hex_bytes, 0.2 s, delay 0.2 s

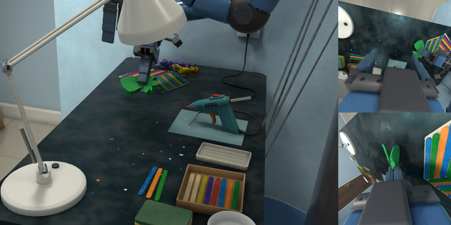R -53 470 1178, -14 77 -62, 16 63 76, 5. L -118 278 1009, -11 99 4, 22 -2 98, 94. Camera 534, 3 44 90, 100 -6 0

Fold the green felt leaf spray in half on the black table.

7FF8988617997FB7FBFFF800800800800800800000
